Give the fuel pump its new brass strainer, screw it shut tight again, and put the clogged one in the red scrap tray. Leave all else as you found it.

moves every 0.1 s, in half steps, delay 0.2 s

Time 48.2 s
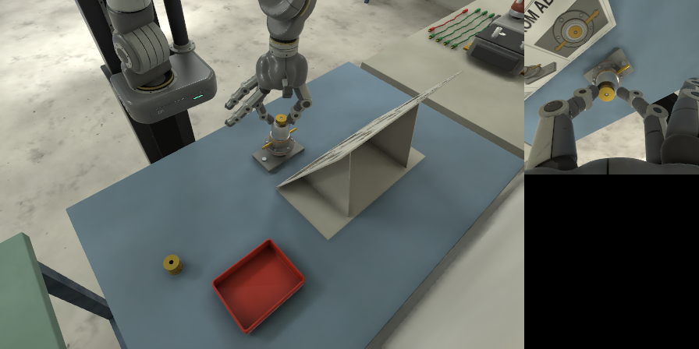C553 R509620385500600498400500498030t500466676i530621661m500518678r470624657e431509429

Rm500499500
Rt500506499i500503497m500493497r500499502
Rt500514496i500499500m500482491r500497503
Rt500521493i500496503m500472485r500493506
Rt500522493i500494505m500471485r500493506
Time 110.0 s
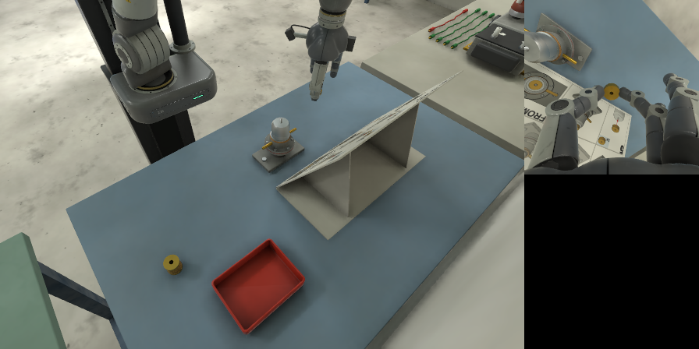C553 R538620414499600499535501594023t500476676i530595677m500522678r470595676e447514421

R502556504502532500500
R500554502502532500500
R500554500500532498500
R498550498500530498500
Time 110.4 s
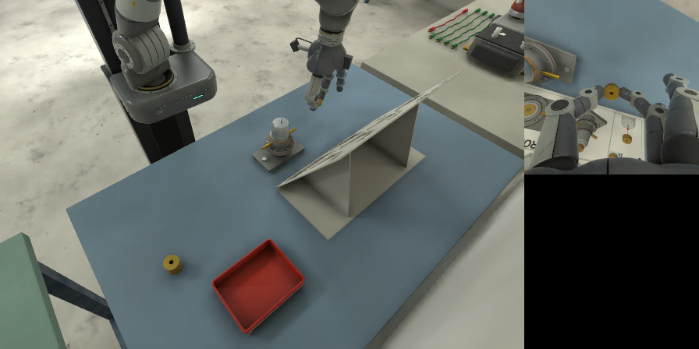C553 R540632417499600499558501582023t500476676i530595677m500522678r470595676e453517420

R496544498500526500500
R498536500500522500500
R500530502500518498500
R500522500500514498500
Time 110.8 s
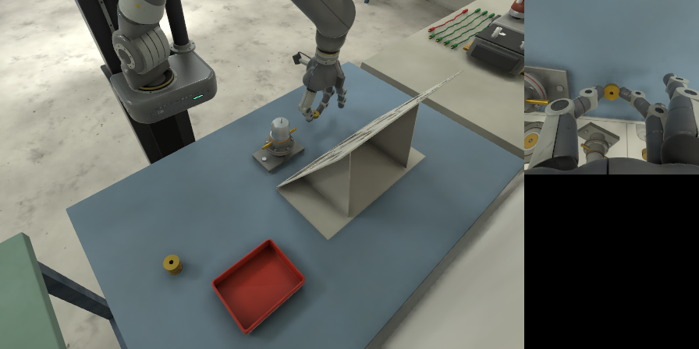C553 R539643417499600500575501566023t500476676i530595677m500522678r470595676e458520418

R498514500500510500500t500508497m500489497
R500506500
R500502500
hold
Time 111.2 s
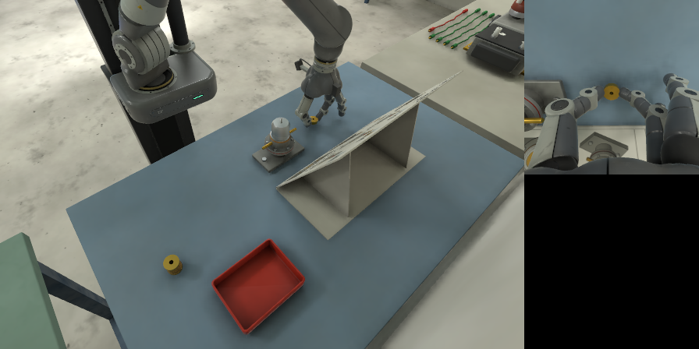C553 R539648417499600500582501558023t500476676i530595677m500522678r470595676e461521418

hold
hold
R500500500
R500502500
hold
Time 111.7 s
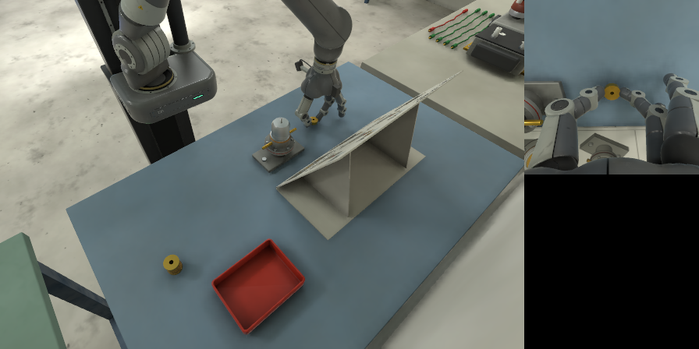C553 R539649417499600500582501557023t500476676i530595677m500523678r470595676e461521418

R500502500
R500504500
hold
R500502500
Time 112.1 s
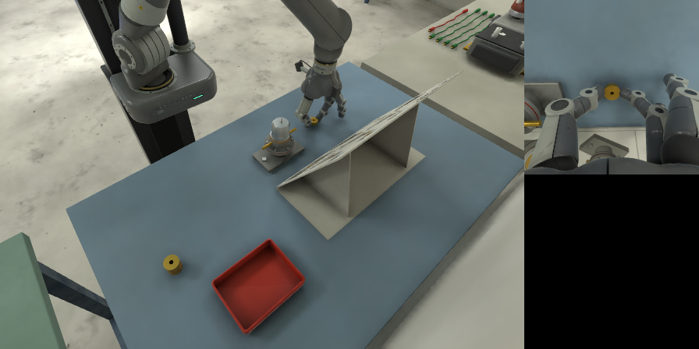C553 R539650417499600500582501557023t500476676i530595677m500523678r470595676e461521418

R500502500
R500504500
hold
R500502500
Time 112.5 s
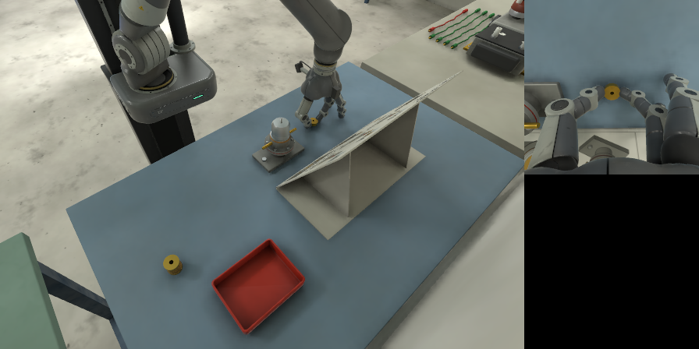C553 R539651417499600500582501557023t500476676i530595677m500523678r470595676e462522418

R500502498
R500500500
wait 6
Rt500503499m500494498
Rt500499500m500501500
Rt500498500m500502500
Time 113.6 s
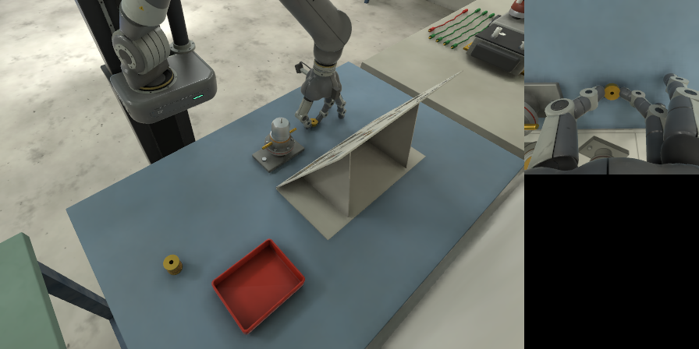C553 R539651417499600500582501557023t500476676i530595677m500523678r470595676e462522418

Rt500497500m500503500
R500500498t500496500m500504500
Rt500493500i500510495m500508500r500510495
Ri500517491m500508500r500517491
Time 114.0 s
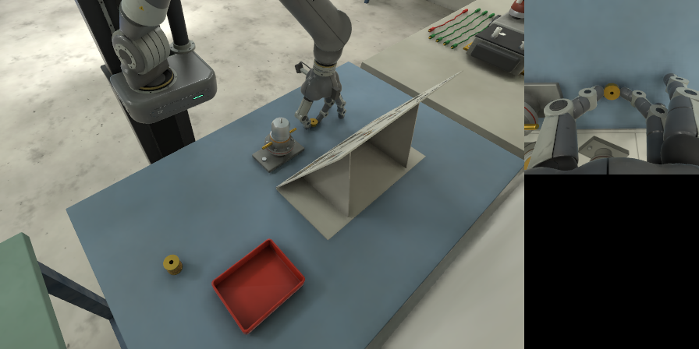C553 R539651417499600500582501557026t500475676i530595677m500524678r470595676e462522418

Ri500517490r500522486
Ri500515490r500519487
Ri500511492r500511492
Ri500511491r500508493
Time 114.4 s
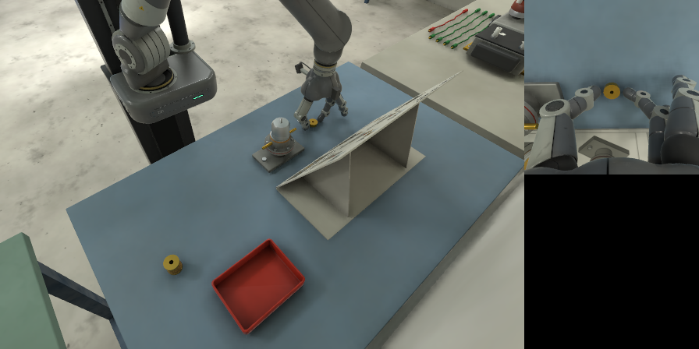C553 R539651417499600500582501557039t500469676i530607671m500531678r470607671e462522418

Ri500508493m500500499r500504496
Rr500504496
Ri500505496m500499500r500503497
Rt500498500m500501500r500503497
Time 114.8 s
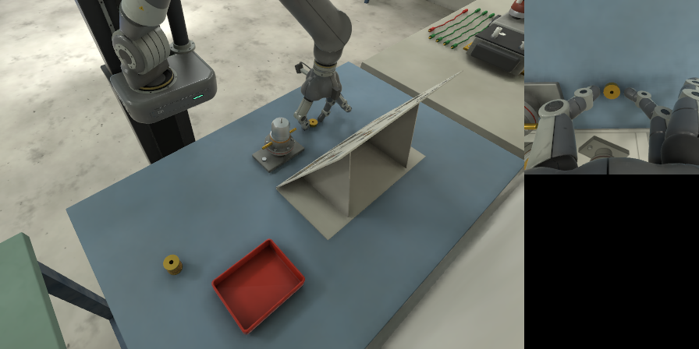C553 R539651417499600500582501557042t500467676i530620661m500533678r470620661e462522418

R498492500t500489500m500509501r500503497
R498482500t500488500m500510500r500503497
R498468500r500506494
R498458502
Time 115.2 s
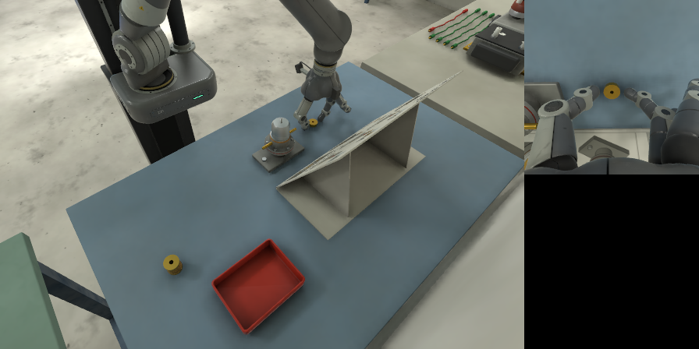C553 R539651417499600500582501557043t500467676i530624658m500533678r470619662e461522418

R500444502
R502432500
R502428500
R500428500
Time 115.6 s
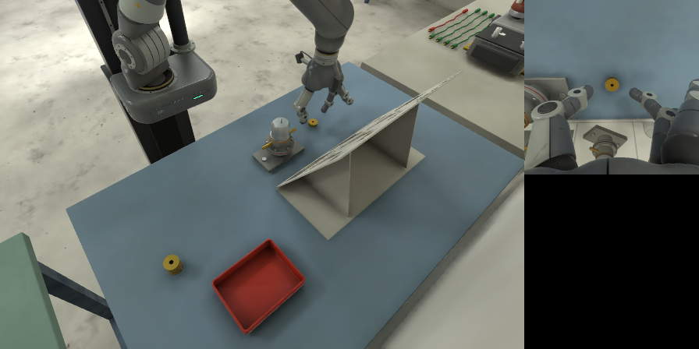C553 R539641417500600500582501557063t500456676i530625657m500542678r470619662e457519420

R494428494
R490430488
R481436481
R473442471
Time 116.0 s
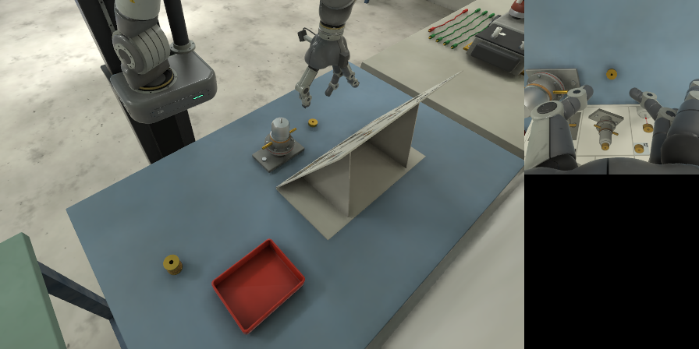C553 R539625416500600500582500557064t500456676i530625657m500542678r470619662e450515423

R464454461
R458468454
R454482448
R450490446
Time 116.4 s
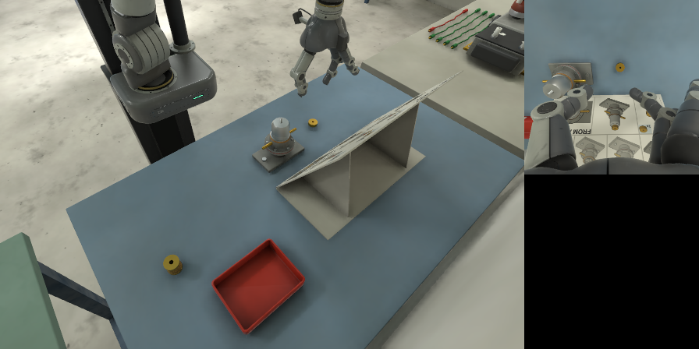C553 R533612410500600500582500557064t500455676i530625657m500542678r470619662e441511426

R448496446
R448498446
R450504448
R452512452
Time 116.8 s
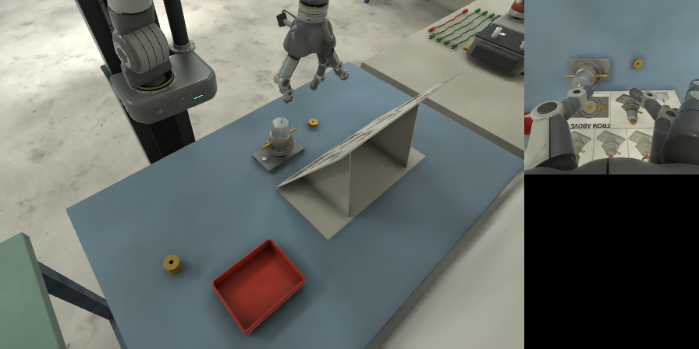C553 R522609399500600500582500557064t500455676i530625657m500542678r470619662e434509428

R462524461
R475536475
R487542486
R496540496
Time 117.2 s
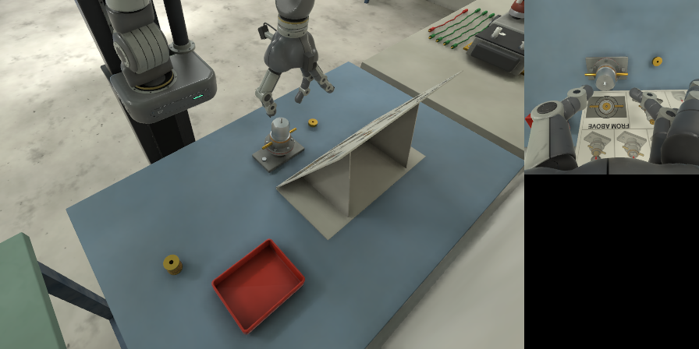C553 R512612389500600500582500557064t500455676i530625657m500542678r470619662e430508429

R498530500
R498522500
R500512500
hold
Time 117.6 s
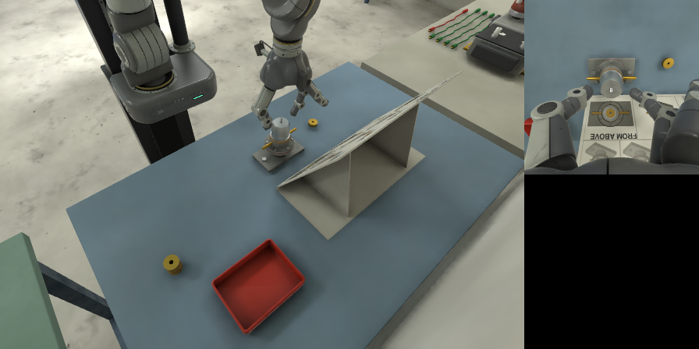C553 R510620387499600500582501557064t500455676i530625657m500542678r470619662e432509427

hold
hold
R500502500t500505500m500495500
R500506500t500503500i500498501m500496500r500505495
R500510500t500503500i500499500m500497500r500506495
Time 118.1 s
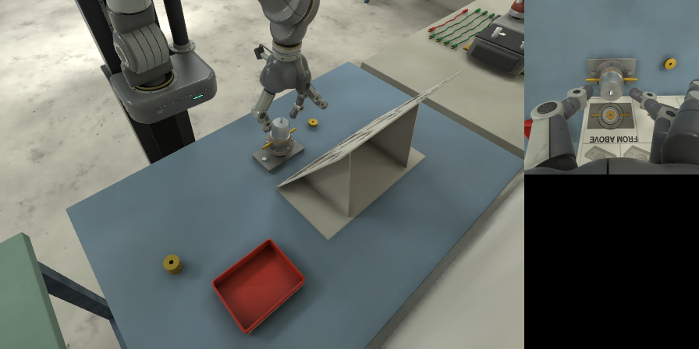C553 R510622387499600500582501557064t500455676i530625657m500542678r470619662e432509426

R500512500t500502500i500499500m500497500
R500514498t500506499i500497503m500492499r500503497
R500512498t500502500i500501500m500498500r500503497
R500510498m500501500
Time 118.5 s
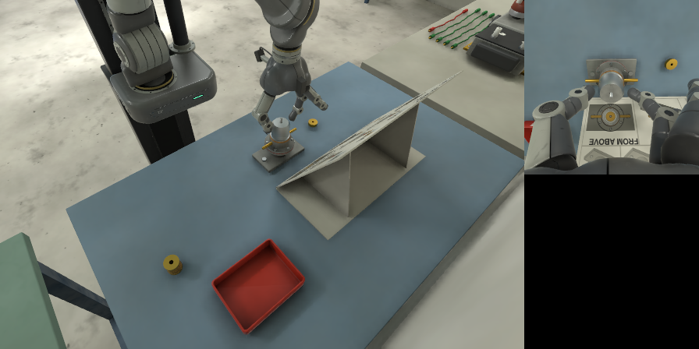C553 R510624387499600500582501557057t500458676i530623657m500539678r470622660e433509426

R500508498
hold
hold
hold
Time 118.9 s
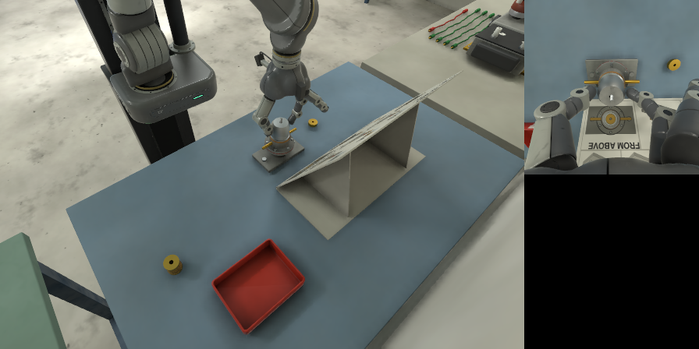C553 R510627386499600500582501557053t500461676i530625657m500537678r470624657e434510425

Rt500505500m500496500
hold
Rt500505500m500496500
Rt500501500m500500501
Rt500502499m500495499r500499501
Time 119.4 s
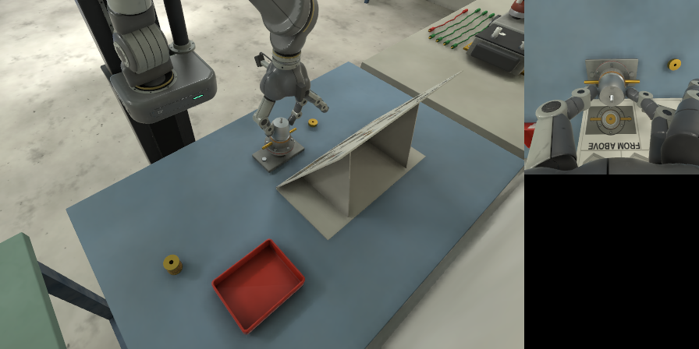C553 R510627386499600500582501557049t500463676i530624657m500535678r470625657e434510425

Rt500505499i500496503m500490498r500493506
Rt500507498i500491507m500487497
Rr500492506
Rt500509498i500492506m500488497r500492506
Ri500492506r500492506
Ri500492505r500492505
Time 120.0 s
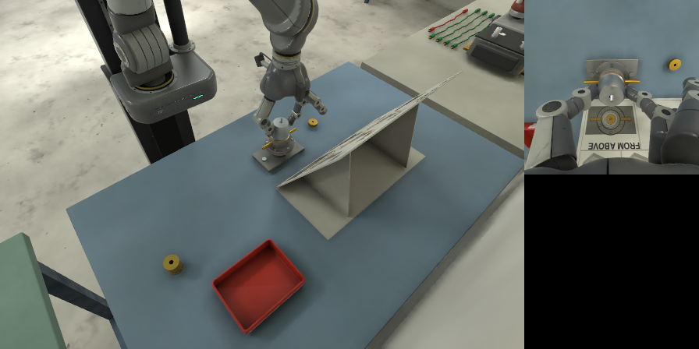C553 R510627386499600500582501557046t500464676i530617663m500533678r470618662e434510425

Ri500492505r500492505
Ri500492505r500492505
Ri500492505r500492505
R500496500i500492505r500492505
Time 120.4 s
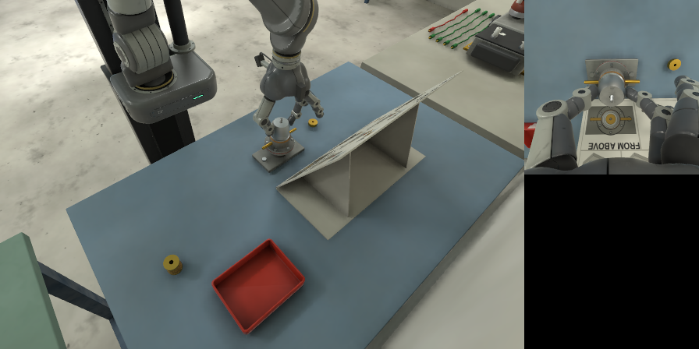C553 R510627386499600500582501557046t500465676i530608669m500533678r470608669e434510425

R502492500i500493504r500493504
R502490500
R502490500
R500490500
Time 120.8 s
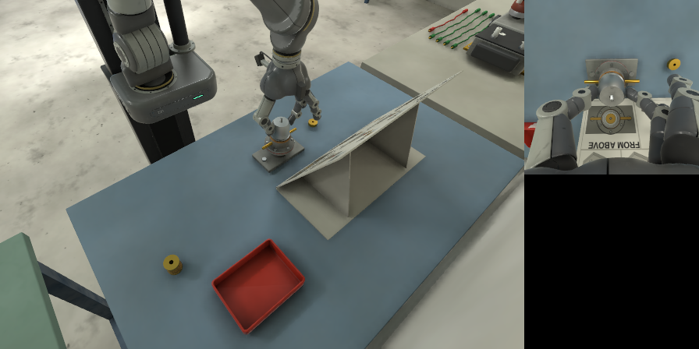C553 R511626386499600500582501557046t500465676i530599675m500533678r470599675e434510425

R500488500
R500488500
R500490500
R500490500
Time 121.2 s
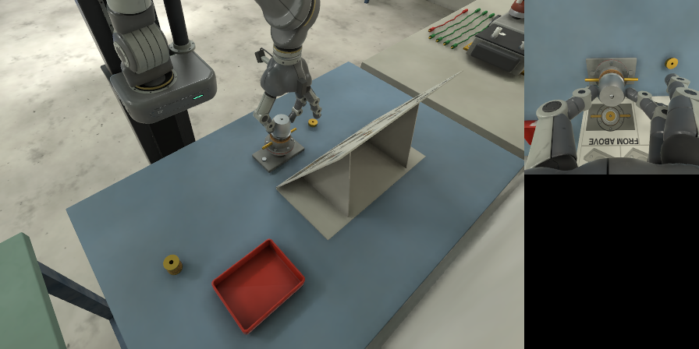C553 R511624386499600500582501557046t500464676i530597676m500533678r470597676e433509426

R498490500
R498490502
R498488502
R500488500
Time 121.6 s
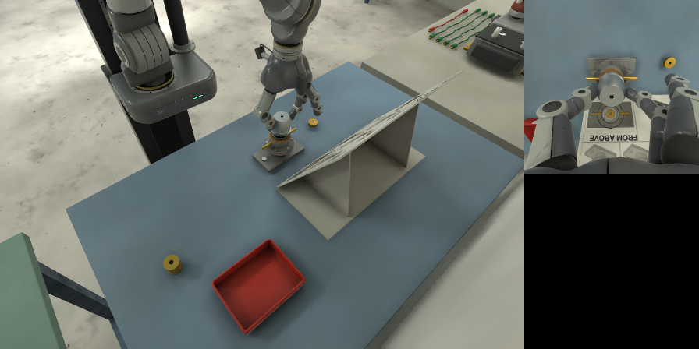C553 R511621386499600500582501557046t500465676i530597676m500533678r470597676e432509426

R500488498
R500488500
R500488500
R502490500
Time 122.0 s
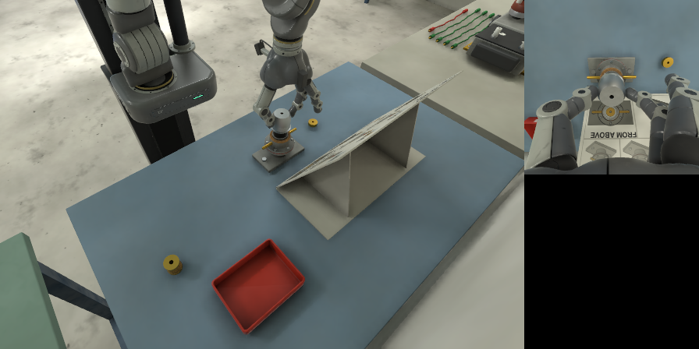C553 R511619386499600500582501557046t500465676i530597676m500533678r470597676e431509427

R500490500
R500488500
R500488500
R500490500
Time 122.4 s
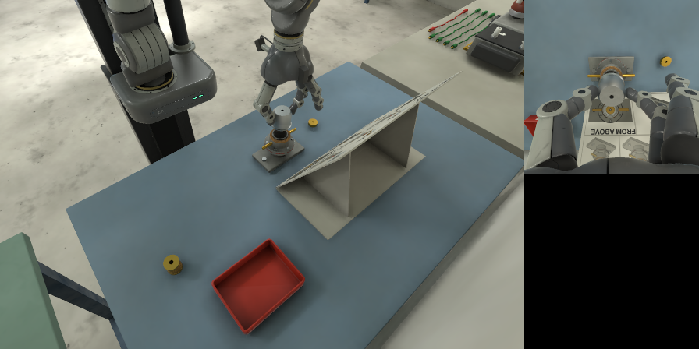C553 R511617386499600500582501557046t500465676i530597676m500533678r470597676e430509428

R500490500
R500488500
R500488500
R500488500
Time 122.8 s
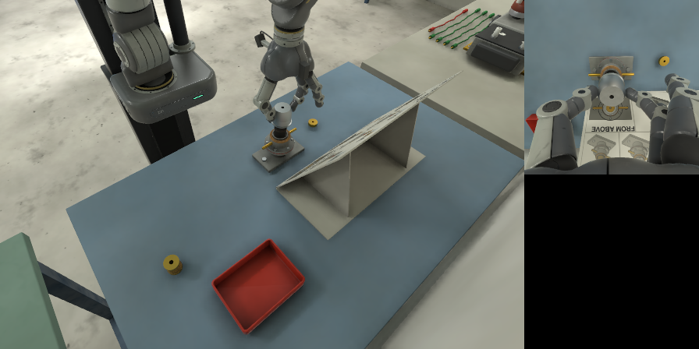C553 R511614387499600500582501557046t500465676i530597676m500533678r470597676e430508429

R500488500
R498488500
R498490500
R500490500
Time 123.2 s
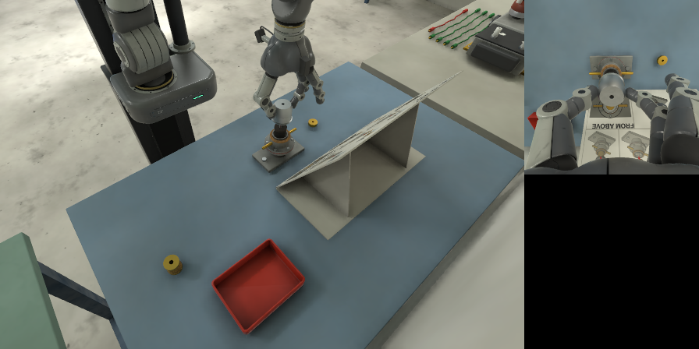C553 R511612387499600500582501557046t500465676i530597676m500533678r470597676e429508429

R502490500
R502490500
R500492500
hold
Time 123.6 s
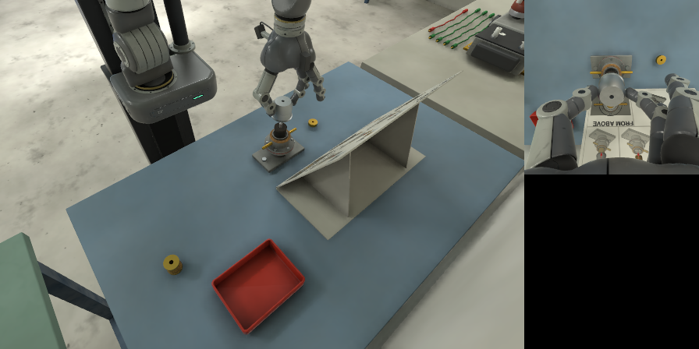C553 R511609387499600500582501557046t500465676i530597676m500533678r470597676e429508430

hold
hold
R494494496
R486490493
R475490485
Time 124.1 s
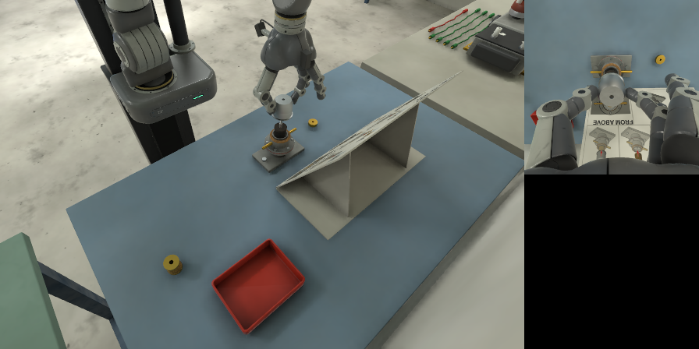C553 R511608387499600500582501557046t500465676i530597676m500533678r470597676e428508430

R467494477
R457496470
R449498464
R444502462
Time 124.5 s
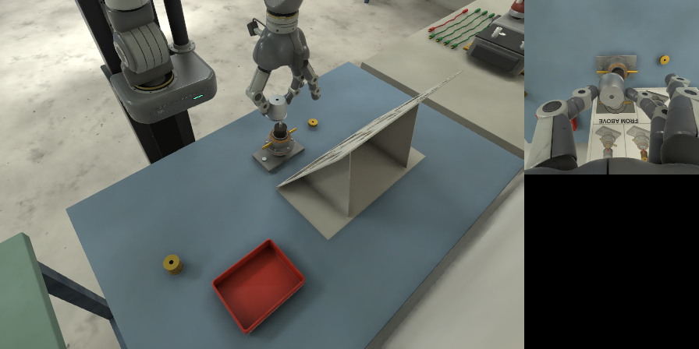C553 R507607384499600500582501557046t500465676i530597676m500533678r470597676e426508432

R444502462
R444500460
R444498460
R444500460
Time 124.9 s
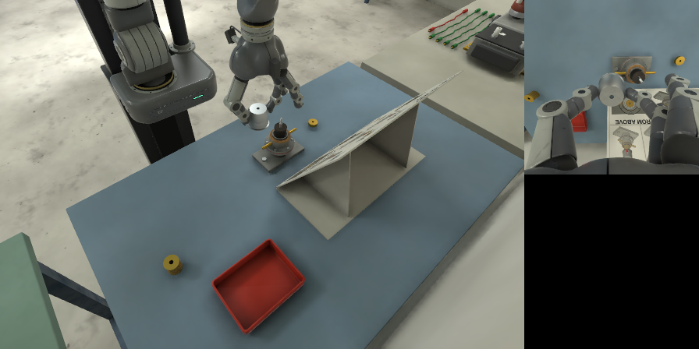C553 R496607376500600500582500557046t500465676i530597676m500533678r470597676e422507435

R442502460
R442504460
R444508460
R449520464
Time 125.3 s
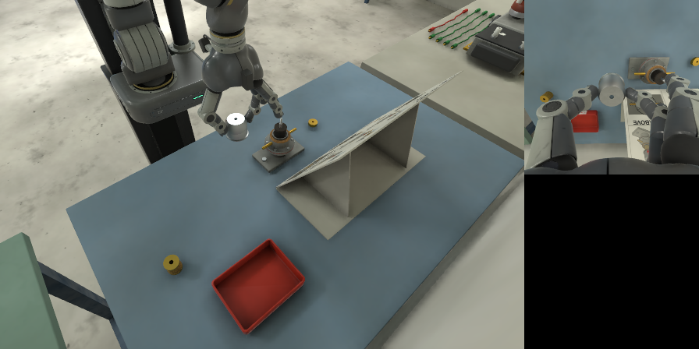C553 R482607367500600500582500557046t500465676i530597676m500533678r470597676e419507436

R455534468
R463546475
R471554481
R484562491
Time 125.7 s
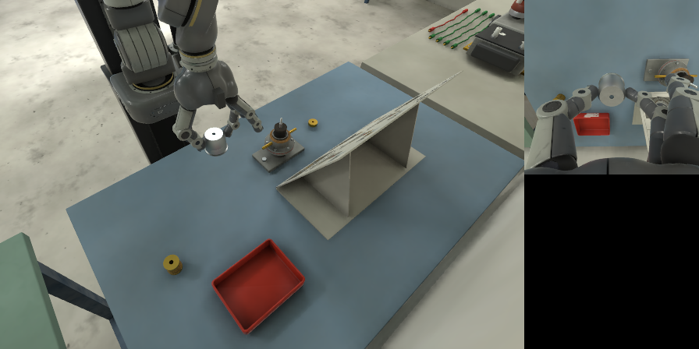C553 R471610359500600500582500557046t500465676i530597676m500533678r470597676e419507434

R492566496
R498568500
R500566500
R500560500
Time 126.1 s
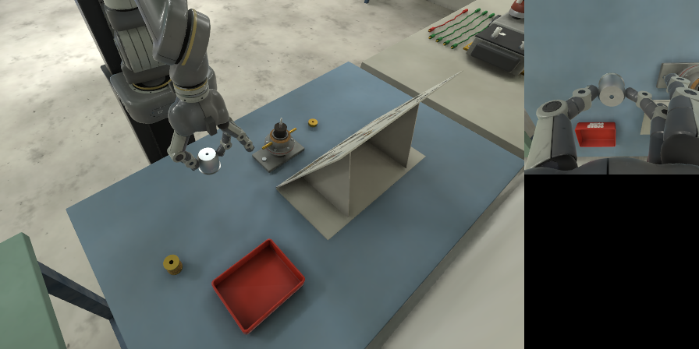C553 R466625356499600500582501557046t500465676i530597676m500533678r470597676e421507429

R500552500
R500542500
R500536500
R502526500
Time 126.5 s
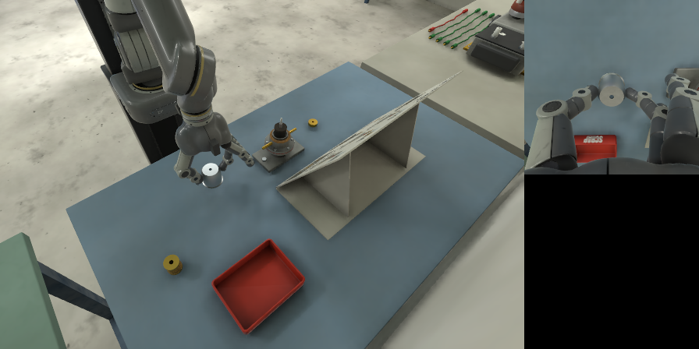C553 R466639356499600500582501557046t500465676i530597676m500533678r470597676e425509421

R500518500
hold
R500502500
hold
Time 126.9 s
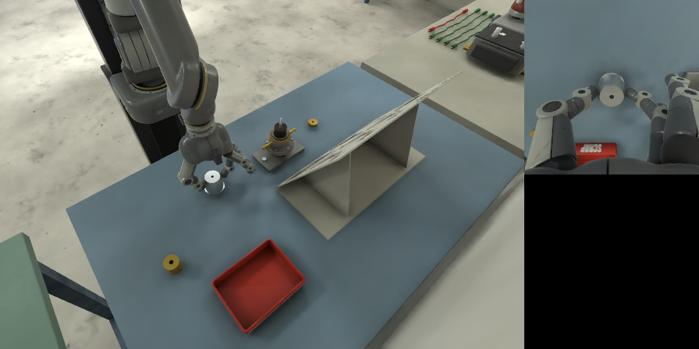C553 R466645356499600500582501557046t500465676i530597676m500533678r470597676e427510418

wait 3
R500502500
hold
R500502502
R498502502
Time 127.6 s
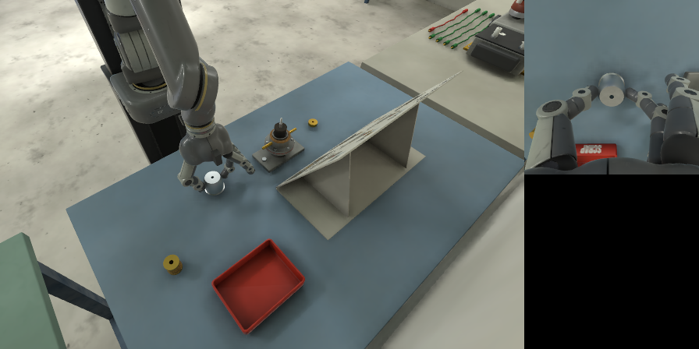C553 R466646356499600500582501557046t500465676i530597676m500533678r470597676e428510417

R500502500
R500502500
R500502500
R498504500
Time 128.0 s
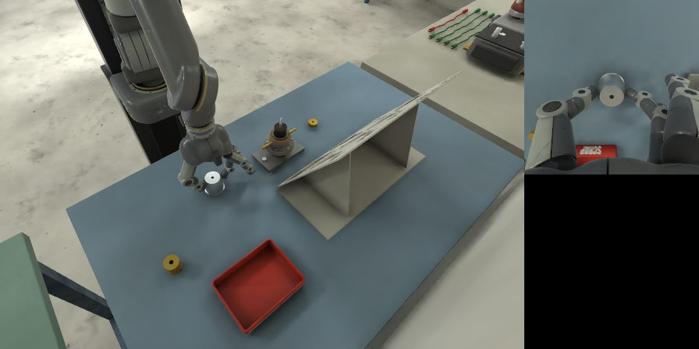C553 R466646356499600500582501557046t500465676i530597676m500533678r470597676e428510417

hold
R500500500
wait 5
Rt500507499
Rt500503500m500494499
Rt500499500m500501500
Rt500499500m500502500
Rt500497500m500503500
Rt500496500m500504500
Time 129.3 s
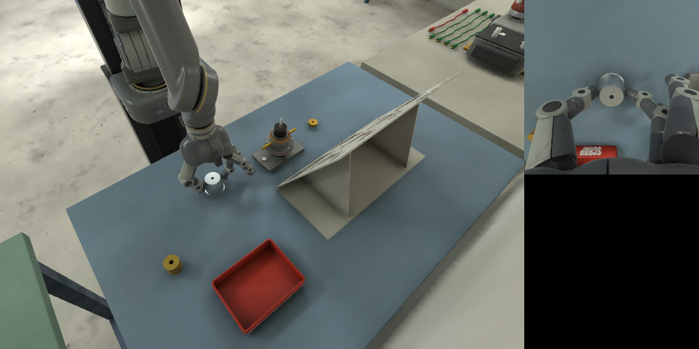C553 R466647356499600500582501557048t500463676i530597676m500535678r470597676e428510417

hold
Rt500497500i500508496r500508496
Ri500516491r500516491
Ri500520487m500501500r500520487
Rt500499500i500516488r500516488
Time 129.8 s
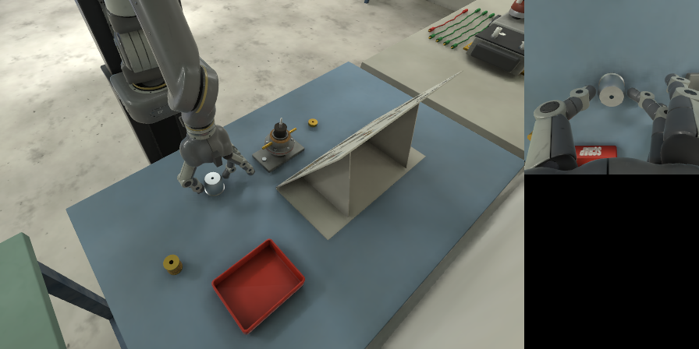C553 R466647356499600500582501557055t500460676i530598675m500538678r470598675e428510417

Ri500510492r500510492
Ri500509493r500508493
Rr500508493
R500492500i500505496r500508493
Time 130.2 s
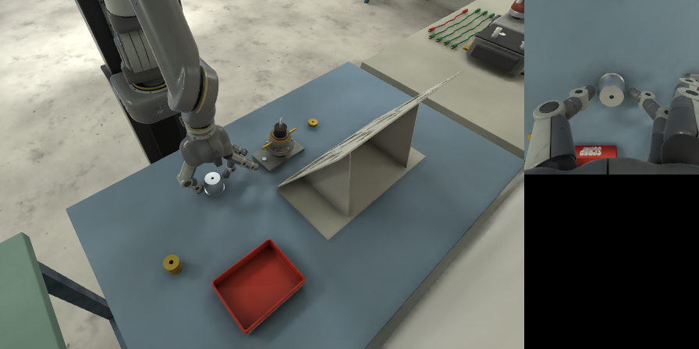C553 R466647356499600500582501557057t500459676i530615665m500539678r470615665e428510417

R500482498i500504496r500507494
R500468500r500505496
R498456500r500503497
R498442500i500504496
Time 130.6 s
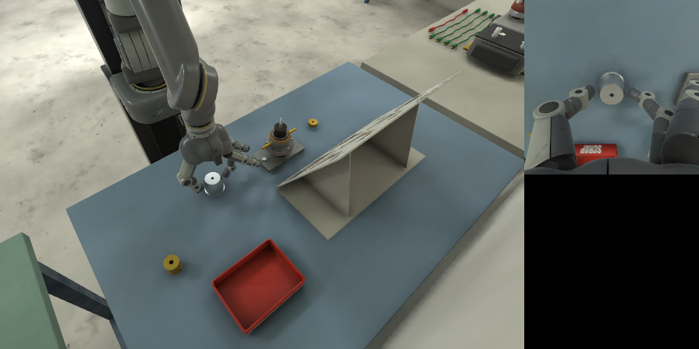C553 R466646356499600500582501557057t500459676i530623659m500539678r470620661e427510418

R498430500i500503497
R500424500
R502424502
R508426506i500503497
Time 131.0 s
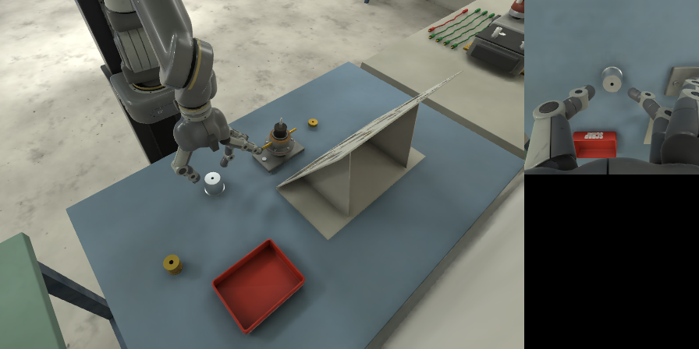C553 R466635356500600499582501557057t500459676i530621660m500539678r470624657e423508426

R516428509
R531440521i500503497
R549456532i500503497
R560472538i500503497
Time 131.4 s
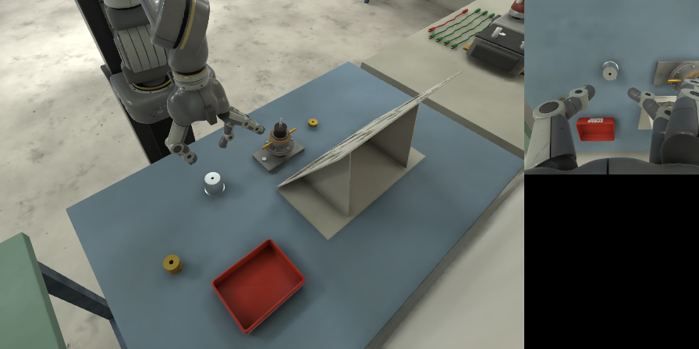C553 R467616357500600499582501557057t500459676i530619662m500539678r470625657e419507433

R562486540i500506494
R562494544
R564498547
R564498545
